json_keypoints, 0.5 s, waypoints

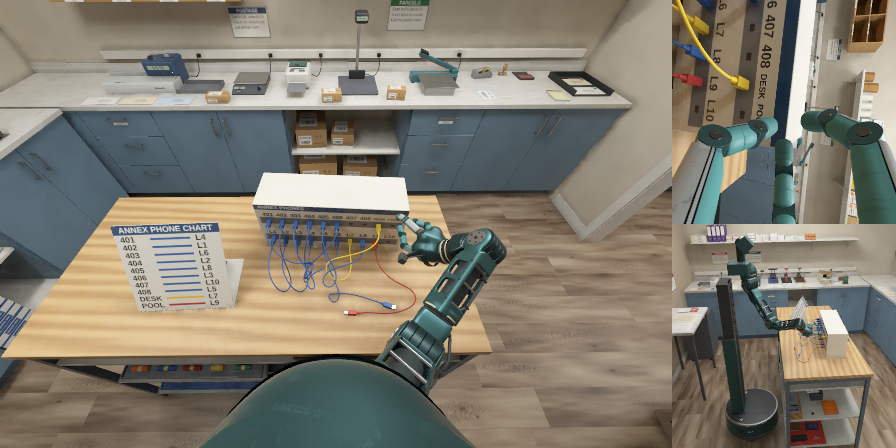R 597 -198 243, 87 40 -29, 44 -37 82, 23, tips 0 -16 153, 24 14 153, -14 8 153. Base. Head 0 50. Camera 107 0 828, 64 0 -77, 0 -100 0
{"arm": {"points": [492.8, -245.3, 277.9, 587.8, -189.5, 225.8, 606.8, -205.6, 260.9], "thumb": [0.0, -16.2, 152.5], "index": [23.6, 13.6, 152.6], "middle": [-13.9, 8.0, 152.7]}, "base": [0.0, 0.0, 0.000], "head": [0.000, 0.872]}

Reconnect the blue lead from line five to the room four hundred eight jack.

{"arm": {"points": [491.0, -199.9, 231.0, 570.8, -195.0, 138.9, 594.7, -215.0, 168.6], "index": [23.5, 13.6, 152.7], "middle": [-13.9, 7.9, 152.1]}}
